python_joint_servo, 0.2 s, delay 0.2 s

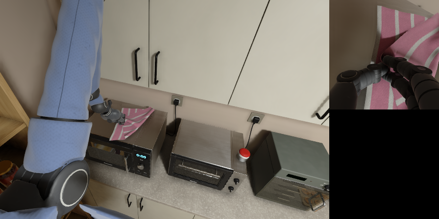R joints -10 137 -58 136 -29 -25 -81, 221 -799 1183, -6 -51 -86, -94 -25 21, 0, tips 0 -3 176, 15 7 179, -15 5 178. Torso joints 932. Camera -224 -112 1968, 17 -74 -65, -96 -27 7
arm.servo_j([-0.174, 2.395, -1.005, 2.380, -0.504, -0.438, -1.411])
arm.gripper.move(0.000)
arm.move_thumb(0.000, -0.003, 0.176)
arm.move_index(0.015, 0.007, 0.179)
arm.move_middle(-0.015, 0.005, 0.178)
torso.move(0.932)

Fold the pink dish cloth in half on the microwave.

arm.servo_j([-0.168, 2.391, -0.981, 2.374, -0.553, -0.404, -1.416])
arm.move_thumb(0.000, 0.023, 0.160)
arm.move_index(0.015, -0.018, 0.166)
arm.move_middle(-0.015, -0.017, 0.167)
